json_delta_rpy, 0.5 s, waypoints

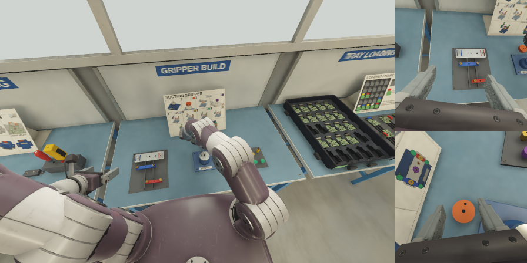R 549 -141 66, 24 -56 -79, -92 -39 0, 63. L 308 337 307, 66 -12 -75, -20 -98 -1, 94. Base. Camera 16 -9 889, 60 -9 -80, -15 -99 0

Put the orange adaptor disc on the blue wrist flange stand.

{"right": {"position": {"x": 4.3, "y": -8.0, "z": -45.3}, "rotation": {"roll": 0.1, "pitch": 0.2, "yaw": -0.6}}, "base": {"forward": -0.1, "left": 0.0, "turn_left": 0.0}}
